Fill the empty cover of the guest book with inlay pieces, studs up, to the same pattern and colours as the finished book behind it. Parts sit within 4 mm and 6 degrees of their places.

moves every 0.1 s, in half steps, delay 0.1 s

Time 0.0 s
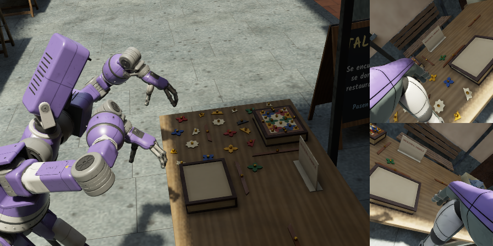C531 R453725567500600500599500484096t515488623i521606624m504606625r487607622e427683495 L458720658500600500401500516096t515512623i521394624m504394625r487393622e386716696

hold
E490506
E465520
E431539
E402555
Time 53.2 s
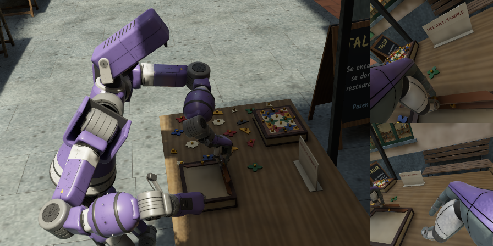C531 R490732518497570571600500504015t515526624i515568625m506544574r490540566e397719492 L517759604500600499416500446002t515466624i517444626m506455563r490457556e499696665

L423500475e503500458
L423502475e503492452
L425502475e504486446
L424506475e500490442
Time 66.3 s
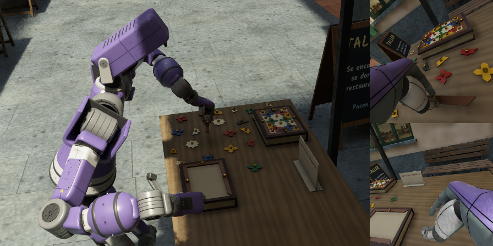C531 R490732518497570571600500504015t515526624i515568625m506544574r490540566e397719492 L504762685500600500412500453000t515463625i516441626m507455563r490457556e440687731

L498494410500530500500e568498476
L498496410500528502500
L500494410500528500500
L502496410498530500500
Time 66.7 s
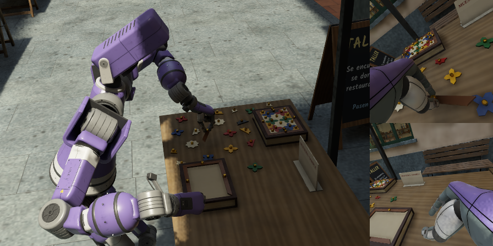C531 R490732518497571571600500504015t515526624i515568625m506544574r490540566e397719492 L504760666500600501404500473000t515463625i516441626m507455563r490457556e454687726

L500498410498532500500
L500500412498532502500e565500456
L500500416500532500500e561496454
L500500416500534500500e557498452
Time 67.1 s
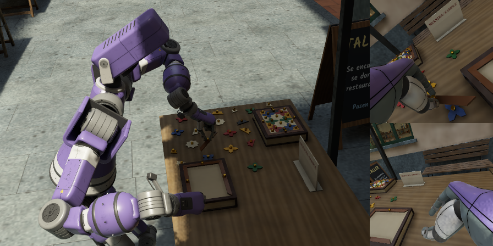C531 R490732518497571571600500504015t515526624i515568625m506544574r490540566e397719492 L504760647500600500400500495000t515463625i516441626m507455563r490457556e468688718

L500502416500534500500e553502451
L500502416498534500500e552502447
L502498416498534500500
L500500414500534500500
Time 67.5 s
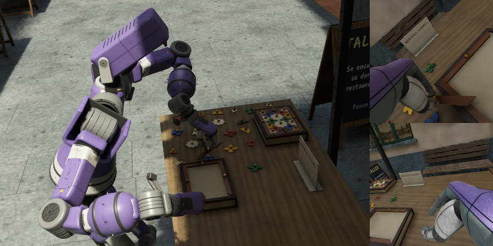C531 R490732518497571571600500504015t515526624i515568625m506544574r490540566e397718492 L504760630500600500402500519000t515463625i516441626m507455563r490457556e480688707

L500498412500534500500
L500500414498532500500e540496439
L500500412498532500500e538492434
L500500414498532500500e532494436
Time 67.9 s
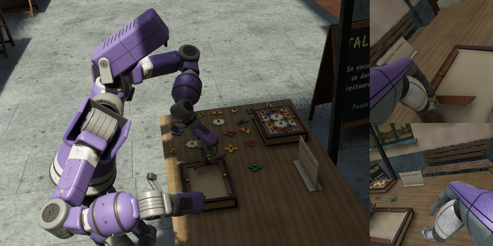C531 R490732518497571571600500504015t515526624i515568625m506544574r490540566e397719492 L504760611500600500410500543000t515463625i516441626m507455563r490457556e490688693

L500500412498532500500
L500502414500530500500
L500502412500528500500
L500502410498526500500t502491497e519496425
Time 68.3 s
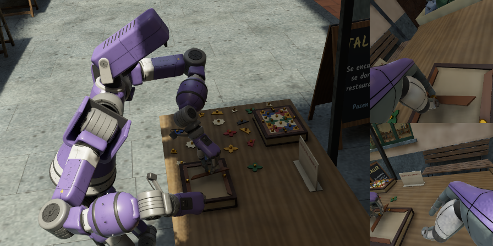C531 R490732518497571571600500504015t515526624i515568625m506544574r490540566e397719492 L504760592500600501422499562000t515463625i516441626m507455563r490457556e496688679

L500506416498524500500
L501514430498520500500
L500524446500516500500
L500526468
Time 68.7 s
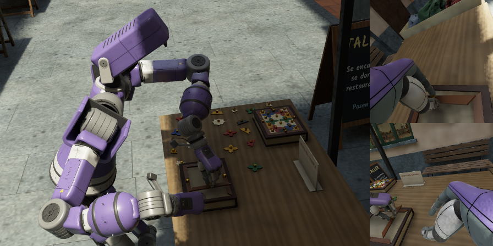C531 R490732518497571571600500504015t515526624i515568625m506544574r490540566e397718492 L504762575499600500434499575000t516463624i516441626m507455563r490457556e499688664

L499526484498504500500
L498516494
hold
hold
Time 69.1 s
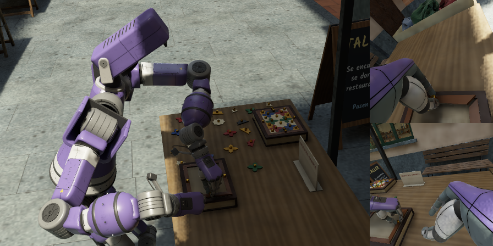C531 R490732518497571571600500504015t515526624i515568625m506544574r490540566e397718492 L504767570499600500438500578000t516463624i516441626m507455563r490457556e499692660

hold
L500502502498500498500
L500502502496500496500
L500504504496502496500
L500502502496502496500
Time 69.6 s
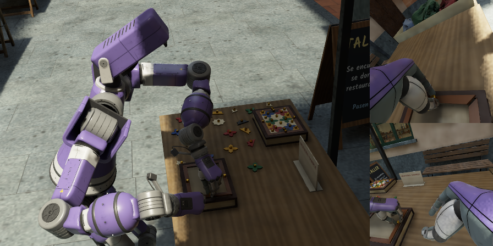C531 R490732518497570571600500504015t515526624i515568625m506544574r490540566e397718492 L504767570501600498438502578000t516463624i516441626m507455563r490457556e499693660

hold
L500500500
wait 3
L500502500
L498502500500502500500
